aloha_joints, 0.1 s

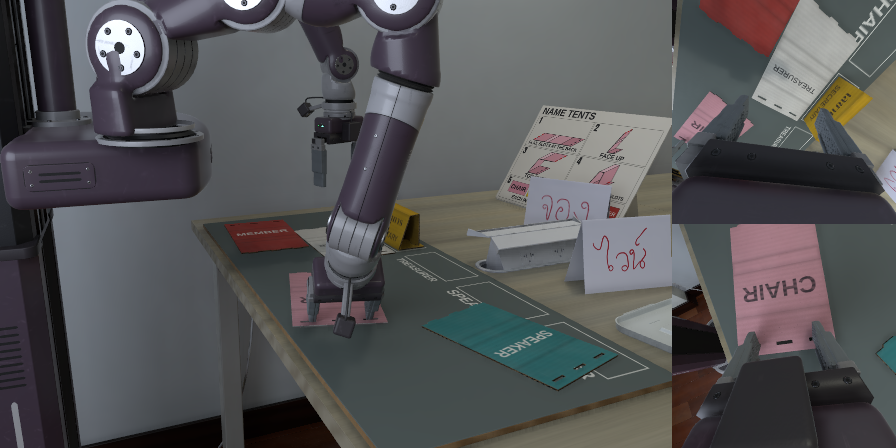R joints 31 66 14 117 -88 -38 -26, 318 -181 30, 14 64 -76, 98 -21 0, 76. L joints -4 24 35 93 0 28 -63, 439 165 163, 0 0 -100, 92 40 0, 94. Torso joints 737. Base. Camera 29 -977 400, 32 91 -27, 94 -33 0
[-0.064, 0.415, 0.612, 1.615, -0.005, 0.496, -1.094, 1.00, 0.537, 1.147, 0.249, 2.034, -1.543, -0.668, -0.449, 0.81, 0.737, 0.000, 0.000, 0.000]

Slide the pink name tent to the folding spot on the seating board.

[-0.064, 0.417, 0.611, 1.613, -0.006, 0.498, -1.094, 1.00, 0.511, 1.178, 0.176, 1.994, -1.758, -0.638, -0.315, 0.81, 0.737, 0.000, 0.000, 0.000]
